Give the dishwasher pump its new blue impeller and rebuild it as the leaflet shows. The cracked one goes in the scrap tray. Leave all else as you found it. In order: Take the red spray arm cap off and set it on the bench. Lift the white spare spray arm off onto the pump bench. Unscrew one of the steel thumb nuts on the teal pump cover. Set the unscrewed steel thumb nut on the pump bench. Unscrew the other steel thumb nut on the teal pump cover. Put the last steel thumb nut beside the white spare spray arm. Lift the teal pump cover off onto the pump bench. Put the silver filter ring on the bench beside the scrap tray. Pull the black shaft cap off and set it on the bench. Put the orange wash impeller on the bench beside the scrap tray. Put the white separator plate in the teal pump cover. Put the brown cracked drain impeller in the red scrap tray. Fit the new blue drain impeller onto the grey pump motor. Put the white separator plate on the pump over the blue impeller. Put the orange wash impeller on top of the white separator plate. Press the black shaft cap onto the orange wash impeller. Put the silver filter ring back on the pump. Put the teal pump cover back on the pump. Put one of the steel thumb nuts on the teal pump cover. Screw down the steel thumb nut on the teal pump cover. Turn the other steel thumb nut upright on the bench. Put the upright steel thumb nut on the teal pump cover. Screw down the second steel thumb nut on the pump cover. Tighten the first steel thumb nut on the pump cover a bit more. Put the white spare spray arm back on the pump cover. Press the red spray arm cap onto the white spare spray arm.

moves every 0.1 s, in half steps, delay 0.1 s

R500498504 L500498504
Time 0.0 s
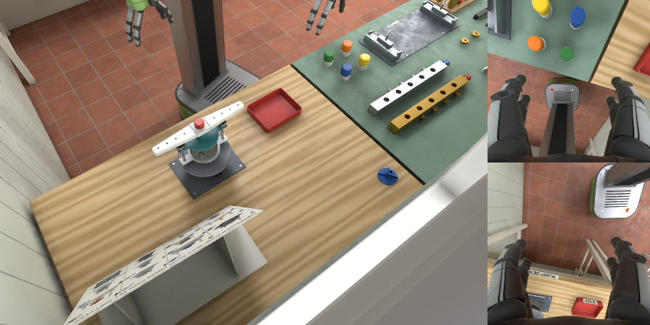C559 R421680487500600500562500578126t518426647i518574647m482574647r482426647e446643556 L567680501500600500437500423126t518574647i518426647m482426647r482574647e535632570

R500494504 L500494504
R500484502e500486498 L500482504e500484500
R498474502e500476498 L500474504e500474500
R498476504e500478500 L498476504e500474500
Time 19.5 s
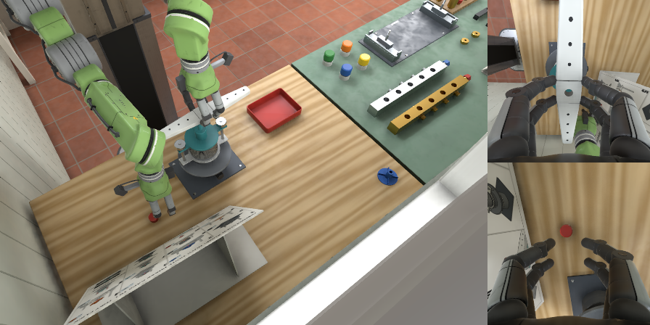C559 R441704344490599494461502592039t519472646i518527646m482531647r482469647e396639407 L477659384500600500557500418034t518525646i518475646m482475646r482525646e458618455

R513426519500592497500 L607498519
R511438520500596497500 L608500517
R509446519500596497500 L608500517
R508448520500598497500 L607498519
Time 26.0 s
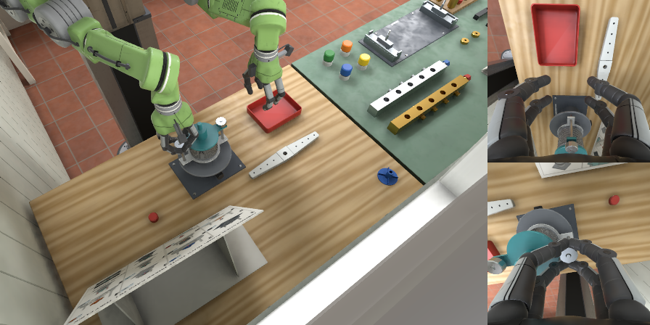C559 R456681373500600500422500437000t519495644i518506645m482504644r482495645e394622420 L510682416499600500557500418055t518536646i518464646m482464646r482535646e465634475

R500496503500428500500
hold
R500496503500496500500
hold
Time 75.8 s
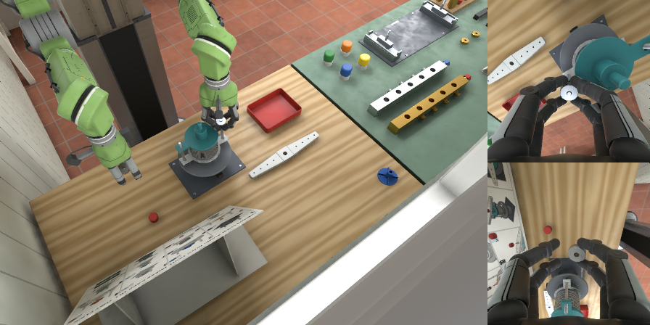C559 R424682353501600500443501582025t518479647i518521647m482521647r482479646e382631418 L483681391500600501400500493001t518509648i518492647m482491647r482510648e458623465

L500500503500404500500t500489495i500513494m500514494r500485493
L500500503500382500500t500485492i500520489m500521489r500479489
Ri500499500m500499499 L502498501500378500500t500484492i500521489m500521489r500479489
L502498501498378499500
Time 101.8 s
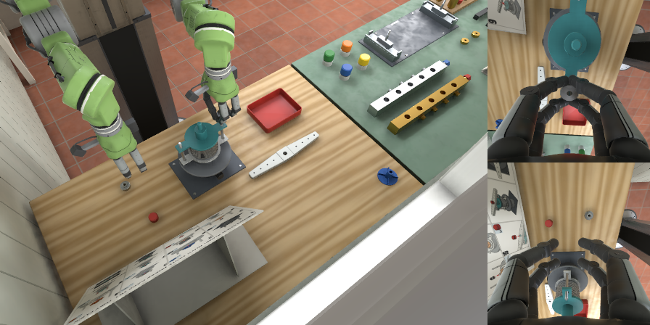C559 R431674357500600499442500581030t518477647i518523646m482522647r482477647e385628418 L486672392501600500446500584000t520505646i518493645m482496645r482506644e461635461

R560440540 L595504539500592500500t498490495i500515493m500513493r500488494
R567456544 L599522540500598500500t499488494i500517492m500515492r500486493
R572470548 L596534538500600500500i500518491m500515492r500485493
R575486550 L592542535498600499500
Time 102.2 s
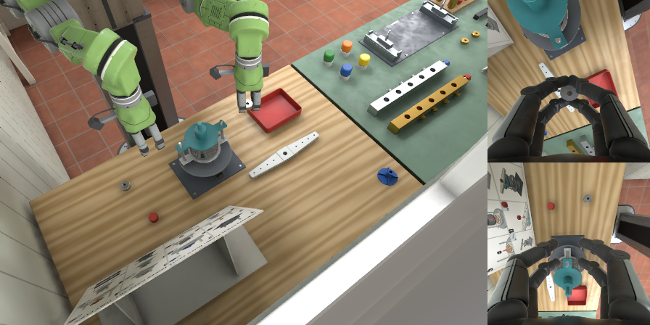C559 R444663366500600499442500581030t518477647i518523646m482523647r482477647e392623418 L505674399500600500509500600000t520505646i518494645m482497645r482505644e469632464

R575494550 L588546535498600499500
R573498549 L587548536500600497500
R572500548 L587548536500600497500
R561504542 L588548535498598499500
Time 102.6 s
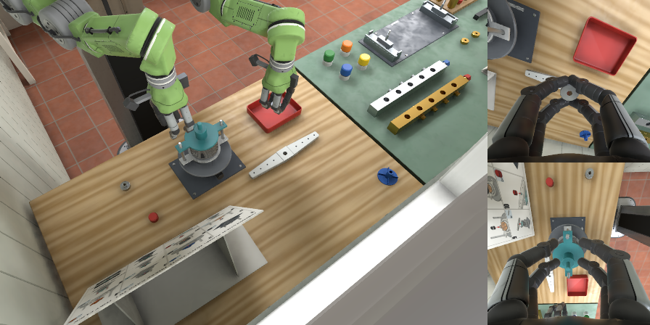C559 R460662376499600499442500581030t518477647i518523646m482523647r482477647e401623419 L524685407500600500573501568000t520505646i518494645m482497644r482505644e476632466

R549512534 L588548535498598499500
R527528521 L588546535500598497500
R509542511 L586546534500598497500
R498550503 L579548531498588496500
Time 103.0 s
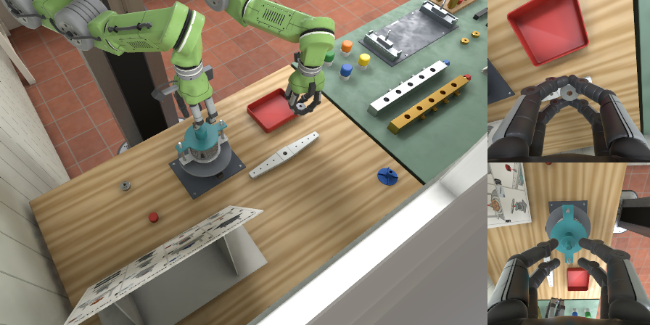C559 R470666382499600499442500581030t518477647i518523646m482523647r482477647e405627420 L543695415499600500600501503000t520505646i518494645m482497644r482505644e487630465

R496550499 L565550526498574496500e549480493
R496544499e494516501 L545552519500554497500e539494493
R496536499e493506503 L527552514500536497500
R494522501e497506500 L511556508500520497500e508514499
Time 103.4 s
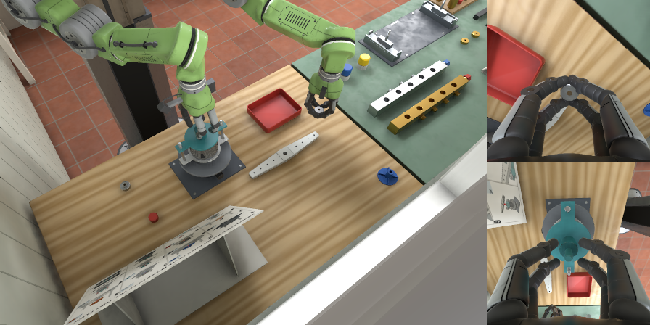C559 R470677382499600500442500581030t518477647i518523646m482523647r482477647e404631420 L556707420498600500590501456000t520505646i518494645m482498644r482505644e496629464

L505556503500510497500
L500552500
R497498500 L497546500
L496526499498500499500
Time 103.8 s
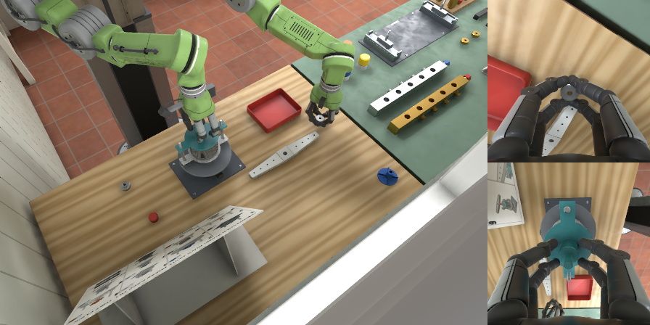C559 R469678382500600499442500581030t518477647i518523646m482523647r482477647e403632421 L557719421499600500586501449000t520505646i518494645m482498644r482505644e499631463

L497506500
Lt498490495i500515493m500511494r500489494
Lt498492496i500512495m500509496r500492496
hold
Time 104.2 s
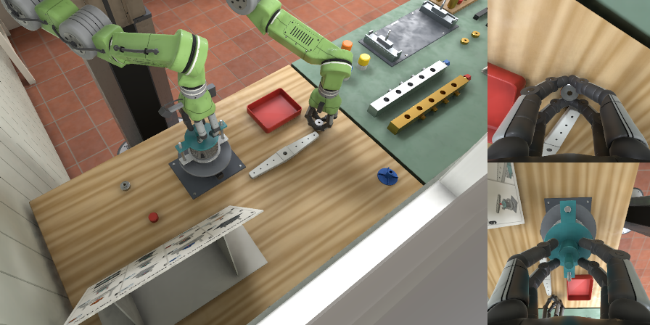C559 R470678382500600500442500581030t518477647i518523646m482523647r482477647e403632421 L558721421499600500586500449000t520505646i518494646m482498644r482505644e499632463

Lr500491496
L496496499
R496498499
L494496501
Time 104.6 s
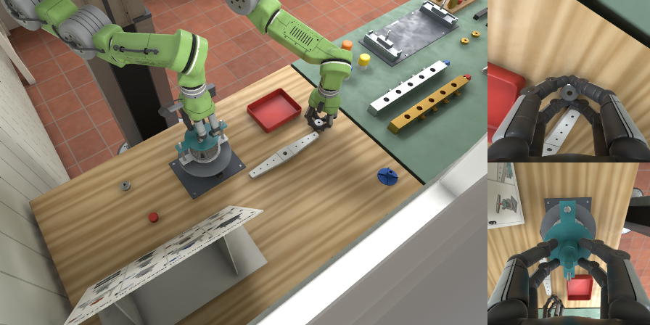C559 R470678382500600500442500581030t518477647i518523646m482523647r482477647e403632421 L557721421499600500586500449000t520505646i518493646m482497645r482505645e499632463

hold
hold
hold
Rt500506500i500495500m500494500r500505500 L497500500t499496498i500508496m500504497r500496498
R497498498t500512500i500489500m500488500r500511500 Lt499517503i500486502m500483503r500516503
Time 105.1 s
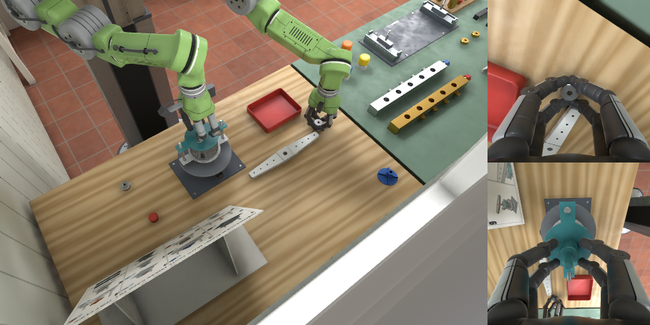C559 R469678382500600500442500581030t518477647i518523646m482522647r482477647e403632421 L557721421499600499586500449000t520505646i518493646m482497645r482505645e499632463

Ri500489500r500512500 Lt499535503i500462502m500459503r500539503
Rt500506500i500495500m500494500r500505500 L494496501t499540502i500455501m500452502r500546502
Rt500501500i500495500m500499499r500504500 L494496501t499542497i500462498m500462499r500536499
R499496502500502500500t500506497i500494497m500491496r500507497 L496492502t499526496i500477497m500478497
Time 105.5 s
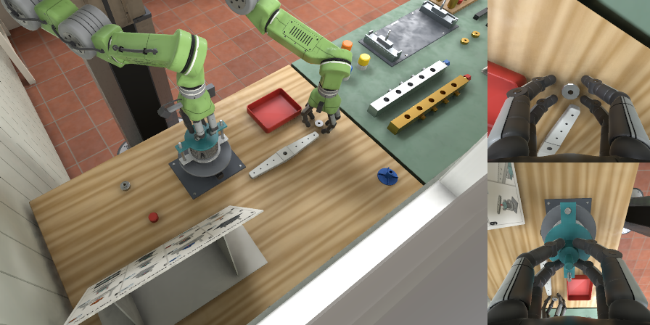C559 R469678382500600500442500581010t518488647i518514647m482514648r482487647e403632420 L557721421500600499586500449054t519534649i518465648m482466649r482536648e498632463

R497476500t500511495i500487494m500483493r500514494 L497464500t500509498i500492498m500492498r500507498e493500503
R497454500 L494436498t500498501i500499500m500499500r500501500
R493440500m500487494 L479416492500502500500t500495501i500502500
R487442498m500487494r500512494 L458412487500506500500i500502501
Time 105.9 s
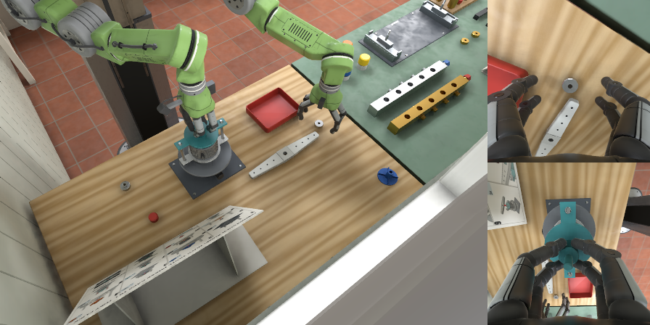C559 R470672382500600500443500582005t519490646i518511645m482510646r482489646e404627420 L557712420500600499586500449094t518555646i518445646m482446646r482554646e495631465

R467454484t499510495i500487494m500485493r500514493 L436420477500510500500
R443472470t499511494i500485493m500484492r500516492 L420434468502512501500
R421486457t499512494i500484493m500483492r500516492 L412446462502512501500
R406494449t499511495 L408452460502512501500
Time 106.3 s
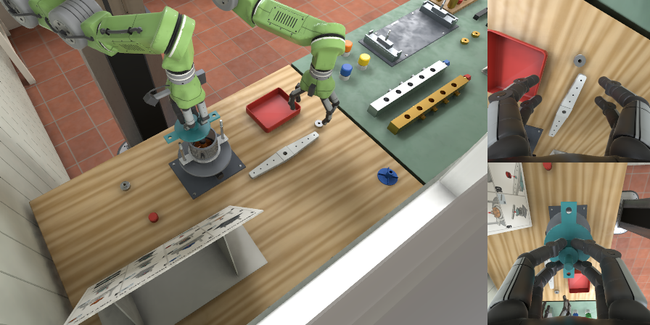C559 R463664379500600499443501582004t519491645i518511645m482510646r482490645e400624420 L546698416500600499583499444091t518553646i518446647m482447647r482553647e487631466

R401500446500498500500e454508492 L406454463500512503500
R403502447e461518490 L406452463500514503500
R405512451e465524490 L406452463502514501500
R409528456e465526495 L406454463502514501500
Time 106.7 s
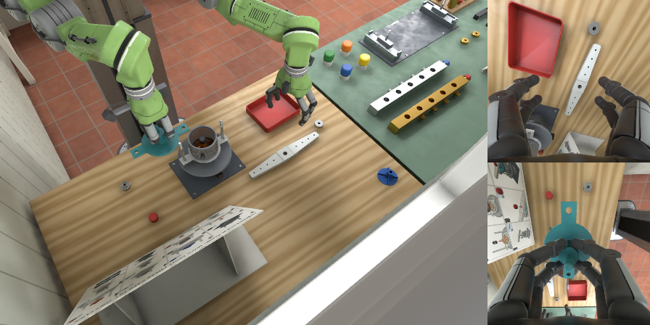C559 R441664366501600500442501581004t519491645i518511645m482510646r482490645e388627418 L525686407500600499577499436091t518553646i518447647m482447647r482553647e474629466

R426558473e467534509 L408454465500514503500
R448584490 L408454465500514503500
R463602501 L406462463502512501500
R472604505 L404470459502512501500
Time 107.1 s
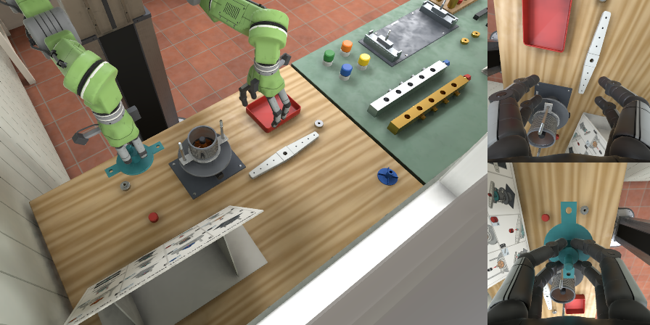C559 R427678360500600500442500581004t519491645i518511645m482510646r482490645e382637421 L505677399500600499570499429091t518553646i518447647m482447647r482553647e466626464

R477596506 L402482458500514503500
R482586505 L402490458499514502500e469486481
R488574504e491522509 L403496461499512502500e469492481
R492564504 L404500462499512502500
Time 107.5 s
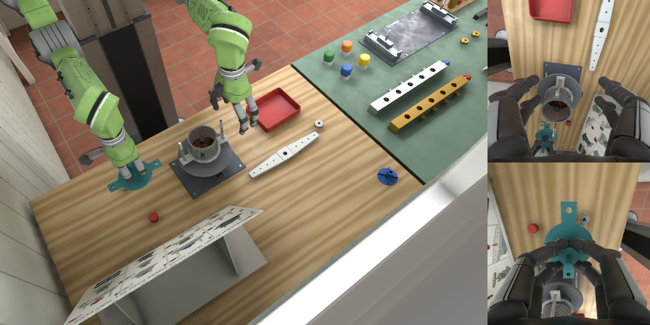C559 R423698361500600500442500581004t519491645i518511645m482510646r482490645e379645424 L485674390500600500563500423091t518553646i518447647m482447647r482553647e459624461

R497560505 L420510468499510502500
R498560503 L438524476499508502500
R500554500 L460540487500506500500
R502546501e501526498 L480550493e495512497
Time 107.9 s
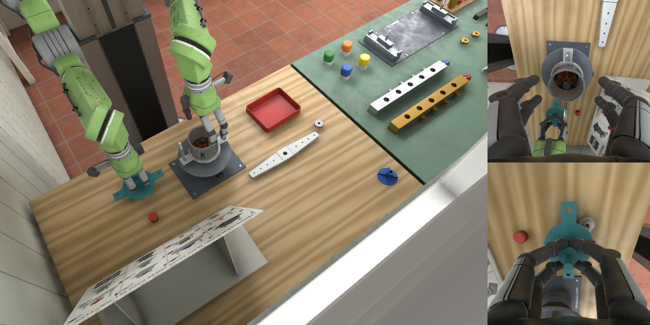C559 R422712361500600500442500581004t519491645i518511645m482510646r482490645e378649425 L469677383500600500558500418091t518553646i518447647m482447647r482553647e455627457

R500526503 L493552500
R498514506 L498546503499500502500
L500526503
L502510501
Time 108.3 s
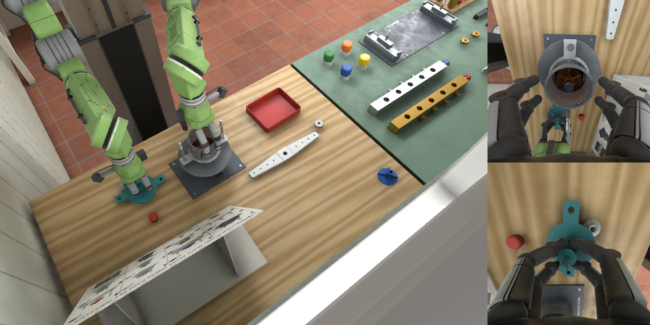C559 R423715360500600499442501581004t519491645i518510645m482509645r482488646e379651424 L468688383500600500557500418091t518553646i518447647m482447647r482553647e454629457

hold
hold
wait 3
L502500501
hold
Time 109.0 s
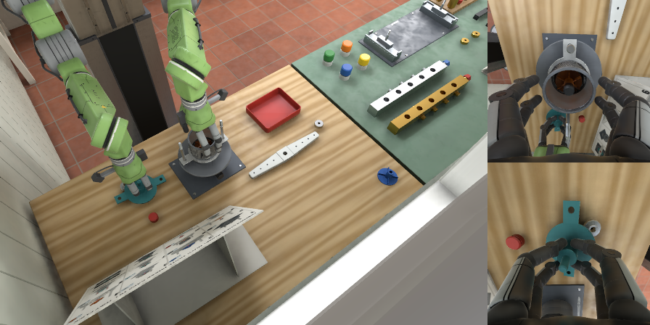C559 R423715360500600499442500581004t519491645i518510645m482509645r482488646e379651424 L468688382500600500557500418091t518553646i518447647m482447647r482553647e455630457

hold
hold
R498514506t499509496i500487495m500486494r500516493 L502500501t500496500i500505500m500505500r500495500
Rt499500499i500497499m500497498r500505497 Lt500490500i500511500m500511500r500490500
Rt499490501i500509501m500510501r500493500 Lt500490500i500512500m500511500r500489500
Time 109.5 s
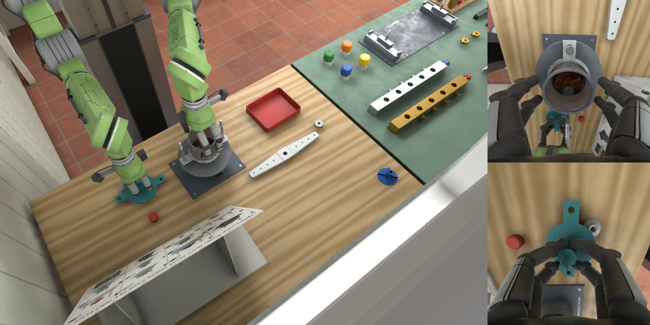C559 R423715360500600499442501581004t519490645i518510645m482509645r482488646e379651424 L468688383500600500557500418082t518549646i518451647m482451647r482549647e455630457

R498512506t499486501i500513502m500515501r500489500 L500500500t500492500i500512500m500512500r500489500
Rt499486501i500514502m500517502r500488501 Lt500495500i500505500m500505500r500495500
R499496502i500511502m500510501 Lt500505501
R497494505t500499500i500511502m500503500r500497500 Lt500500501i500512499m500511499r500489499
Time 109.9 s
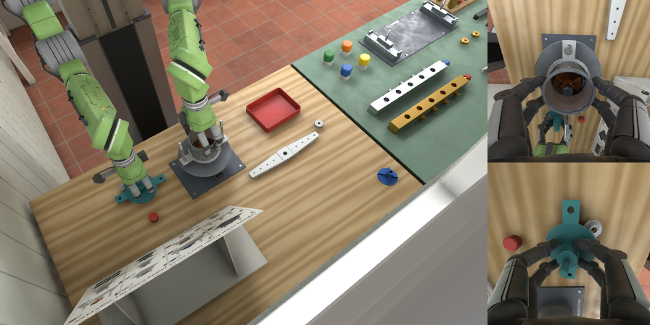C559 R423716361500600499442500581028t518475646i518519645m482524646r482476646e378652425 L468688382500600500557500418071t518544647i518457647m482457647r482543647e455630458

R498490506i500510502 L499494502t500493499i500520497m500519497r500481497
R499470504i500508502m500499500r500501500 L500470503t500489498i500522496m500522496r500478496e501496498
R502446501i500502501e501488498 L500442503t500490499e502484497
R503422502i500497500e505476493 L498424503i500520497m500519497r500477496e501488496
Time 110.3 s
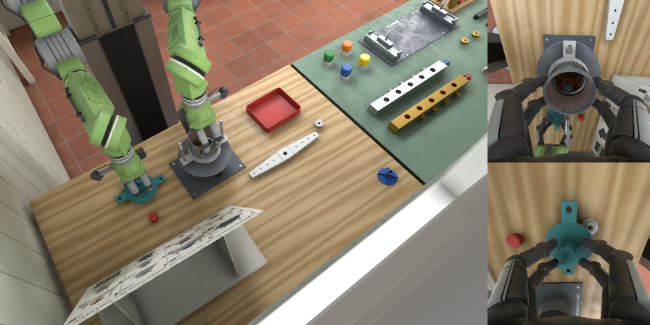C559 R422710361500600499442501581036t518476646i518529647m482524646r482476646e378650425 L469682382500600500557500418068t519544646i518460646m482461646r482543647e455628457

R507410505i500495499 L499418504m500518497
R521406512 L511420508
R535412520503500500500 L527432517
R546414522504500498500i500499500e515480489 L557456533e520458517
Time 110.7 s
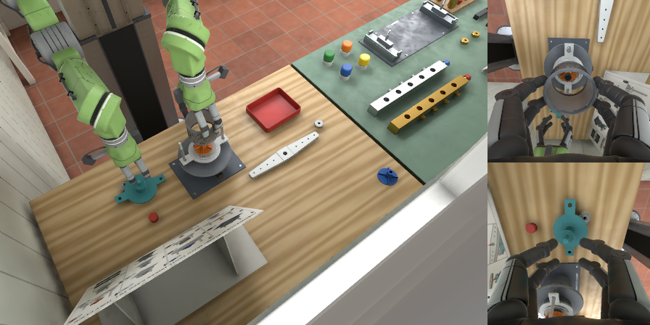C559 R426692363501600499442501581032t519476646i518524646m482524646r482476646e380643424 L471666384500600499557500418068t519544647i518460646m482461646r482542647e456622457

R552418524504500498500e518492485 L586484545e529482525
R559426527504500498500e520492485 L599498554e533502526
R569440531504500498500 L599506554e533516523
R578458535504500498500 L588526549e529526521
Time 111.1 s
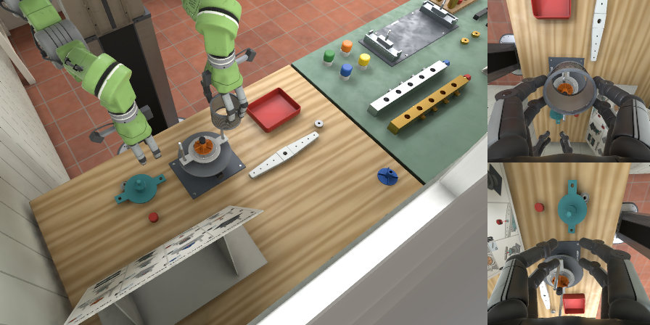C559 R439677368503600501442501582031t519476646i518524646m482524646r482476646e386640421 L490665394499600499557500418067t519544647i518460646m482461646r482542647e462621463

R583476539504500498500 L572558543
R583490541502498497500 L550586530
R583496541502500497500 L527600517
R582500540503500495500 L513600509
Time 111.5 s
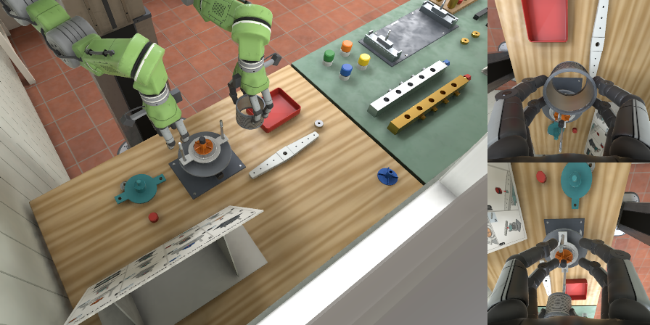C559 R457674377504600503442500581031t519476646i518524646m482524646r482476646e396638419 L502681401499600500557501418067t519544647i518460646m482461646r482542647e465631466

R576504538 L510590507
R563516532501500496500 L505578506
R546528525501500496500 L502568504
R527542517 L500562503
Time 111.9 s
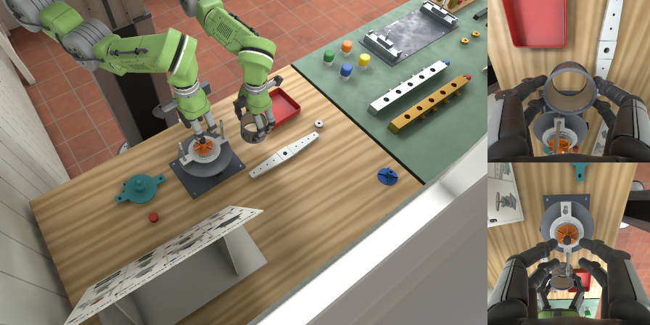C559 R471677384506600505442500581031t519476646i518524646m482524646r482476646e404640419 L504699402499600500557501418067t519544647i518460646m482461646r482542647e465639467

R513550509 L499560502
R502548504e499518502 L497556500e500514500
R499540502 L496548499
R497524500 L494528501
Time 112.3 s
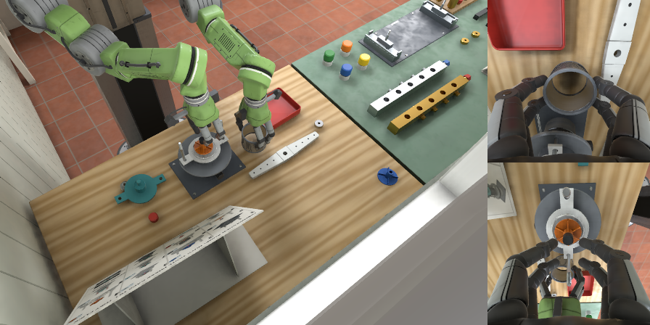C559 R473687385506600505442500581031t519476646i518524646m482524646r482476646e404645420 L504711402499600500557501418067t519544647i518460646m482461646r482542647e466643467

hold
hold
L499498502
Rt500502500i500498500m500498500r500502500 Lt500493499i500515498m500514498r500484498
Rt500508500i500492500m500492500r500508500 L499500502t500498500i500505500m500505500r500494500
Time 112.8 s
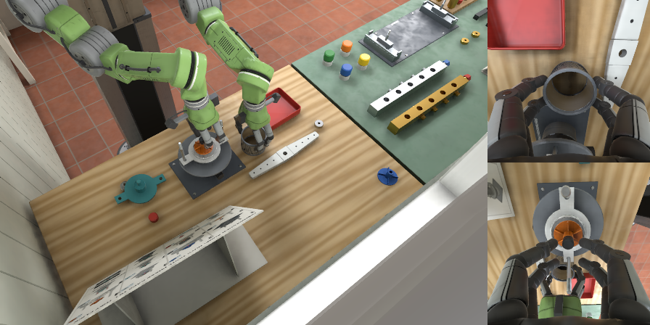C559 R473688385507600505442500581031t519476646i518524646m482524646r482476646e404646420 L504712402500600500557500418068t519544647i518460646m482461646r482542647e465643468

R497498500t500511500i500488500m500489500r500511500 Lt500501500i500499500m500499500r500501500
Rt500510500i500489500m500489500r500511500 Lt500501500i500499500m500499500r500501500
Rt500503499i500495498m500495498r500505498 L499498502t500502500i500498500m500498500r500501500
Rt500506497i500490495m500492496r500508496 L499496502t500502500i500498500m500498500r500502500
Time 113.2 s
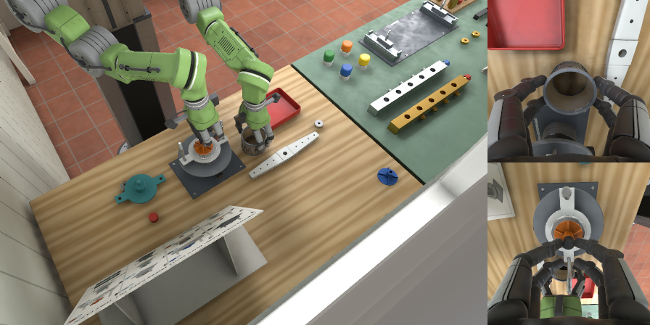C559 R473688384507600505442500581015t519485647i518515647m482513646r482487646e404645420 L504712402500600500557500418071t519545647i518458646m482459646r482544647e465643468

Rt500511494i500484492m500487493r500513493 L499490502t500506500i500493500m500493500r500505500
L499468502t500508500i500489500m500488500r500509500
Rt500512495i500483493m500491496r500509496 L497444500t499505500i500491500m500490500r500507500
Rm500492497r500508497 L498422499
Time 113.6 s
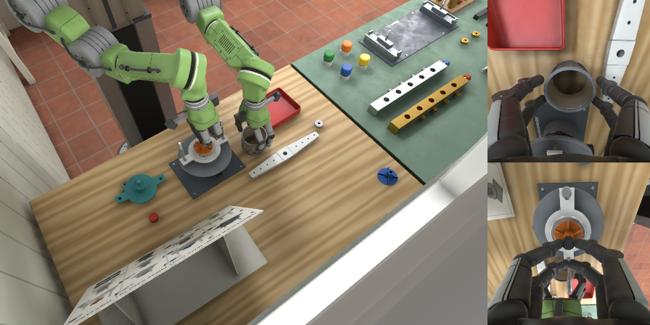C559 R473688384507600505442500581013t519486646i518515646m482506642r482494642e404646420 L504710402500600500557500418083t519551647i518452647m482453647r482549647e465643468

L499410502
R497496500t500510496i500485494m500495498r500505498 L504406512
R497492500t500506498i500491497m500500501r500500501 L510412527
R498490503t500505499i500493498m500502501r500499501 L519434545
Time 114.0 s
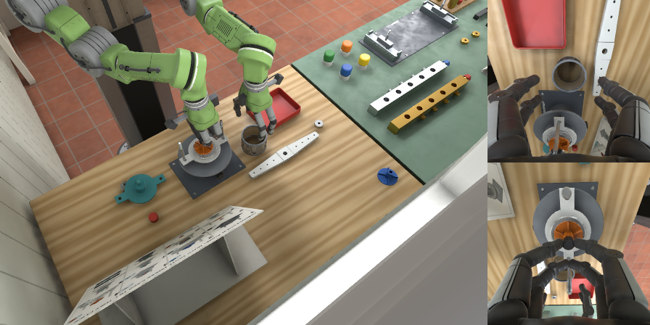C559 R473688384507600505442500581013t519486646i518514646m482506643r482494643e404645420 L505690403500600499557499418090t518553647i518447647m482447647r482553647e465635469

R499490502t500506498i500492497m500500501 L526458557
R499490502t500508497i500490496m500498499r500503499 L524480556
R497490500t500510496i500488495m500495498r500504498 L519494545
Rt500511496i500486495m500494497r500506497 L510500527
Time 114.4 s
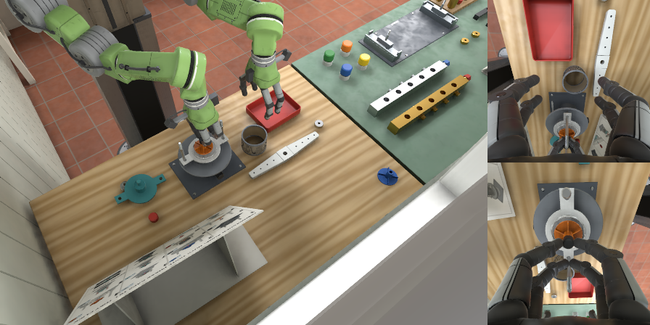C559 R473687385507600505442500581014t519485647i518515646m482507644r482493644e404645420 L510682414500600499557499418090t518553647i518447647m482447647r482553647e465633475

Rt500512495i500485494m500493497r500507497
Rt500513494i500483493m500491496r500509496
hold
Rt500514494i500481492m500490496r500510496
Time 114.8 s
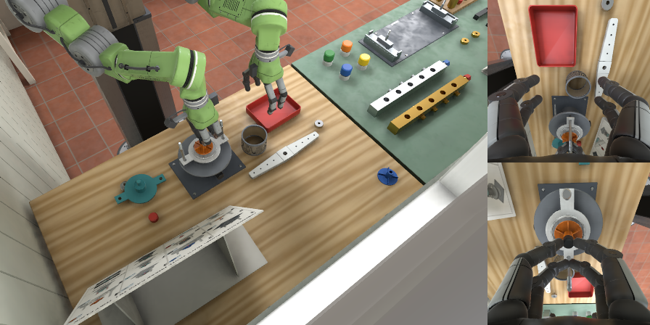C559 R473687384507600505442500581013t519486646i518514646m482506643r482494643e404645420 L511682416499600500557500418090t518553647i518447647m482447647r482553647e465633476

L498498503
L497498505
hold
hold
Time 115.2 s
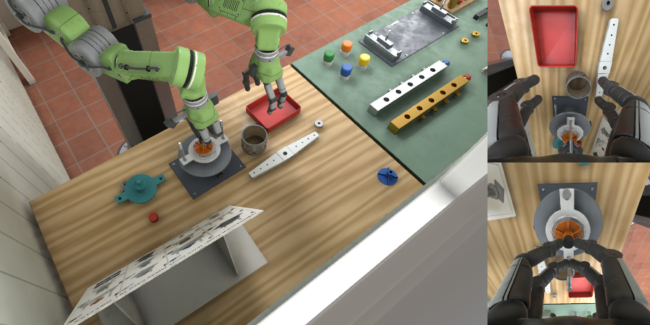C559 R473687384507600505442500581012t519486646i518514646m482506644r482494644e404645420 L511682416500600500557500418090t518553647i518447647m482447647r482553647e465633476

L496498502
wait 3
R498494503
R498492503
hold
hold
R499490502
hold
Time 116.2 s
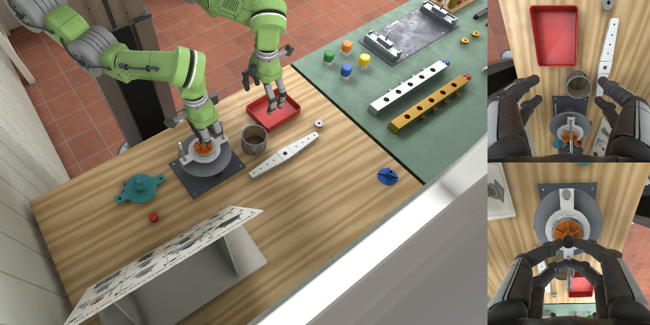C559 R473686384507600505442500581012t519486647i518514647m482506644r482494644e404645420 L511682416500600500557500418090t518553647i518447647m482447647r482553647e465633476

R499490502
Rt500505498i500488495m500494497r500506497
Ri500487495m500492497r500507497
R496500502t500506498i500486494m500491496r500509496
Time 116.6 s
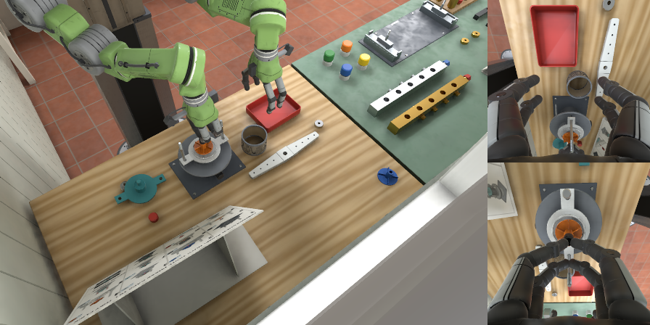C559 R473685384507600504442500581002t519492644i518511646m482506644r482494644e404644420 L510682416500600500557500418090t518553647i518447647m482447647r482553647e465633476

Rt500507497i500484492m500490495r500510495
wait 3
L497498500
L498498499
hold
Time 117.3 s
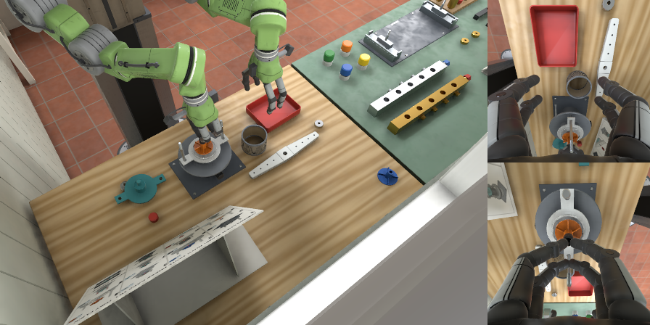C559 R473685385507600504442501581002t519492644i518510646m482506644r482494644e404644420 L511682416500600500557500418090t518553647i518447647m482447647r482553647e465633476

L497498500
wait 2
R497500500t500506497i500487493m500492496r500508496
R497498500t500497500i500497497m500502500r500498500
Rt500488502i500509500m500513502r500486502
R497496500t500485503i500514501m500517503r500483503
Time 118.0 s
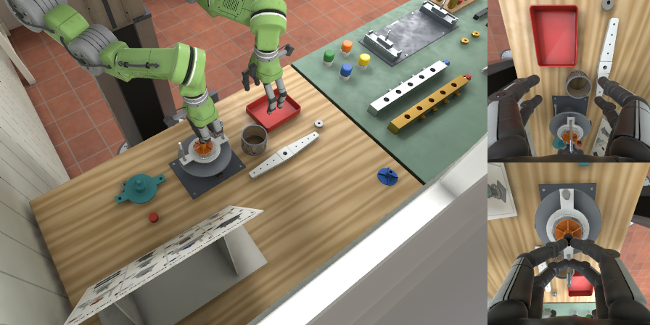C559 R473685385507600505442500581006t519489644i518511645m482509644r482491644e404644420 L511682416500600500557500418090t518553647i518447647m482447647r482553647e465633476

Rt500486503i500514502
Rt500494501i500508501
R499504502
R499512502
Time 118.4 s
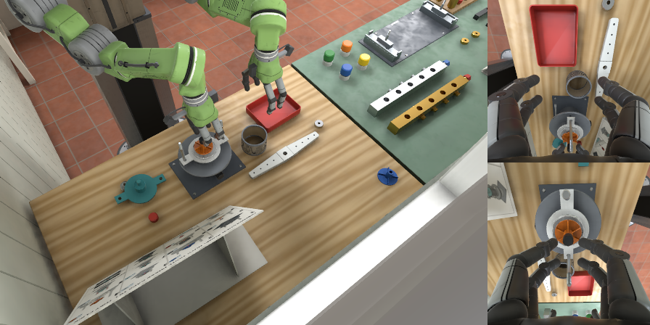C559 R473685384507600505442500581031t519476647i518524647m482523647r482477647e404644420 L511682416500600500557500418090t518553647i518447647m482447647r482553647e465633476

R499516502r500499500
R497512500
R497506500
hold
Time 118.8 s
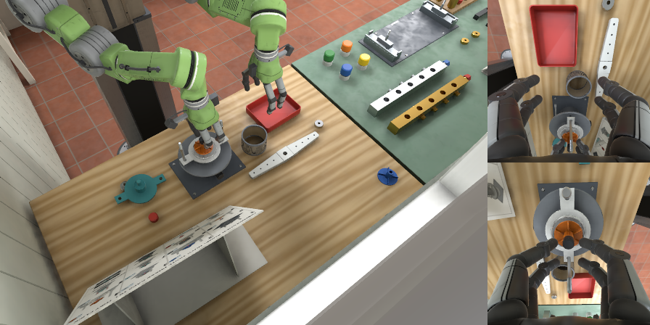C559 R473688384507600505442500581032t519476647i518524647m482523647r482477647e404645420 L511682416500600500557500418090t518553647i518447647m482447647r482553647e465633476

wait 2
Rt500506500i500494500m500494500r500506500
Rt500512500i500489500m500489500r500511500
Rt500512500i500488500m500488500r500512500
Rt500504499i500495499m500495499r500505499
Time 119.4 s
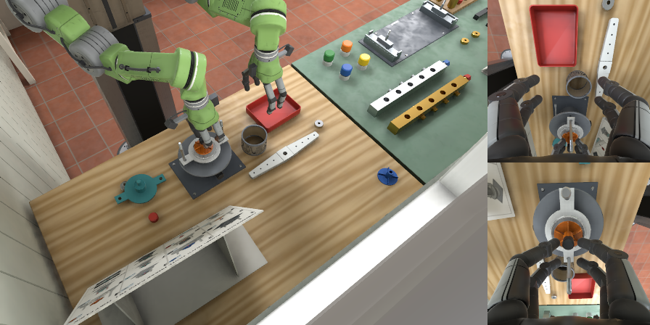C559 R473688384507600505442500581017t519484647i518517647m482516647r482483647e404646420 L511682416500600500557500418090t518553647i518447647m482447647r482553647e465633476

Rt500507496i500491496m500491496r500509496
Rt500512494i500483492m500486493r500514493
Rt500514493i500481491m500484492r500516492
Rt500515494i500480491m500487494r500512494
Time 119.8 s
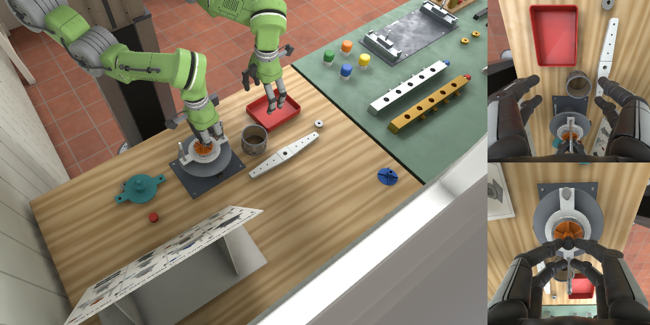C559 R473688384507600505442500581013t519486646i518514646m482506643r482494643e404646420 L511682416500600500557500418090t518553647i518447647m482447647r482553647e465633476

Rm500489495
Rt499512496i500483494m500492497r500508497
Rt499508497i500490496m500498499r500502499
Rt500506497i500492497m500499500r500501500
R500496503t500507497m500499500r500501500
R500494503
R498492503i500491497
